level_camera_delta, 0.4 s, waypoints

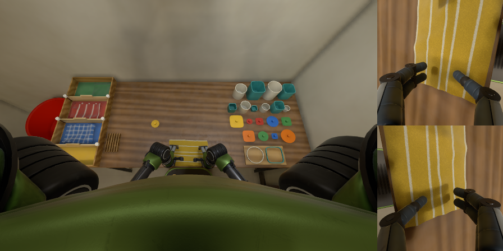R 79 932 172, -24 87 44, 0 -45 89, 49, tips 0 -33 145, 12 33 147, -12 33 146. L -81 932 178, 24 87 44, -1 45 -89, 49, tips 0 33 145, 12 -33 147, -12 -33 147. Base. Head 0 69. Camera 964, 0 93 36, 100 0 0

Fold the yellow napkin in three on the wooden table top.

R500502495500500500507t500493501i500500500m500500500 L501500496500500500505t500504501i500500500m500500500 B500500500 E500500
